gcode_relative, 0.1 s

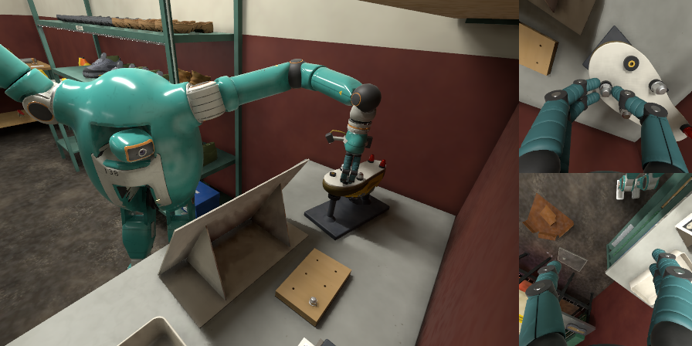R 365 -306 468, 0 0 -100, 0 100 0, 126, tips 0 -75 146, 12 74 147, -12 74 147. L 195 662 199, -1 0 -100, -94 33 1, 15, tips 0 17 146, 12 -15 147, -12 -16 147. Base. Camera 850 334 600, -86 8 -51, 7 100 4

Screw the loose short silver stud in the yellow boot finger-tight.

T2 G91 G1 X0.0 Y0.0 Z0.0 A0.0 B0.0 C0.0 S11.1
T2 M100 (thumb) 0.0 -4.0 -0.9
T2 M100 (index) 0.0 2.3 -1.1
T2 M100 (middle) 0.0 3.4 -1.1
